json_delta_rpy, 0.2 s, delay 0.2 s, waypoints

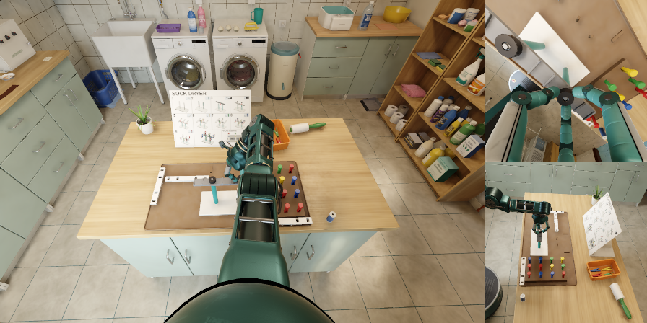R 618 55 1056, 0 0 -100, 39 -92 0, 26, tips 0 -21 153, 18 11 152, -19 11 152. Base. Head 5 49. Camera 108 7 1735, 66 5 -75, 8 -100 0

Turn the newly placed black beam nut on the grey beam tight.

{"arm": {"position": {"x": -0.1, "y": -0.2, "z": 0.2}, "rotation": {"roll": 0.1, "pitch": -0.2, "yaw": -24.1}, "grip": 0.05, "thumb": {"thumb_x": 0.0, "thumb_y": 7.6, "thumb_z": -4.0}, "index": {"index_x": -10.0, "index_y": -6.1, "index_z": -5.2}, "middle": {"middle_x": 11.2, "middle_y": -5.7, "middle_z": -5.7}}}
